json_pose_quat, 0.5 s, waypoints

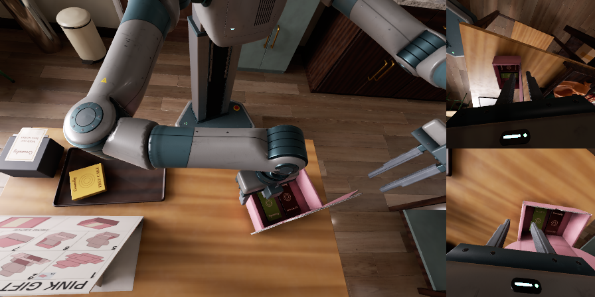R 628 -207 923, 10 0 -100, 10 100 1, 58. L 730 77 1033, 4 -42 -90, 100 8 0, 30. Base. Camera 683 -393 1482, -36 26 -90, 40 91 11
{"right": {"position": [0.628, -0.207, 0.923], "rotation": [0.049, 0.048, 0.998, 0.001], "gripper": 0.058}, "left": {"position": [0.730, 0.077, 1.033], "rotation": [0.162, 0.663, 0.716, -0.147], "gripper": 0.030}, "base": [0.000, 0.000, 0.000]}

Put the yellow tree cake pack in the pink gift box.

{"right": {"position": [0.517, -0.380, 0.926], "rotation": [0.050, 0.039, 0.998, -0.001]}, "left": {"rotation": [0.161, 0.664, 0.716, -0.147]}}
